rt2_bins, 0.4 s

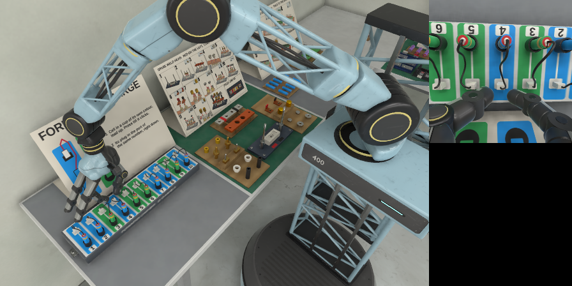R 599 -497 70, 5 17 -98, 99 9 7, 17, tips 0 -21 176, 30 124 157, 0 19 178, -30 124 157. Base. Camera 779 184 915, -48 -52 -70, -74 67 1

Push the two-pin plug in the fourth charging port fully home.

0 129 135 123 128 128 128 225 128 128 128 128 128 128 128 128 128 128 128 128 128 128 128
